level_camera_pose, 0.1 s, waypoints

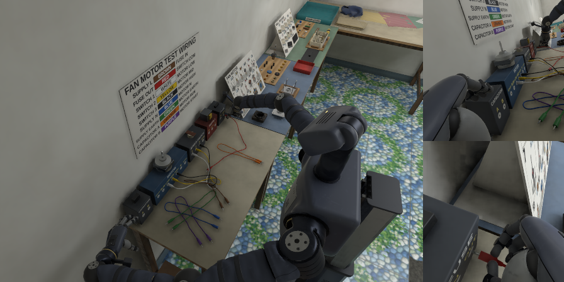R 120 1126 1355, -44 90 1, 46 21 86, 0, tips 18 35 106, 19 55 109, 7 45 62, -10 43 56, -22 42 51. L -283 1013 509, 36 80 48, 13 47 -87, 96, tips 15 12 123, 21 -106 124, 4 -106 125, -13 -107 122, -28 -104 102. Camera 1166, 1 70 71, 100 -1 0
R530781589456590501546521586000t500500500i500500500m500500500r500500500l500500500 L429753377536580548513547413096t500500500i500500500m500500500r500500500l500500500

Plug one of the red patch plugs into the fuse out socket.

R529781589456590502546521586000t503522486i504480485 L430753377536580549514547413096
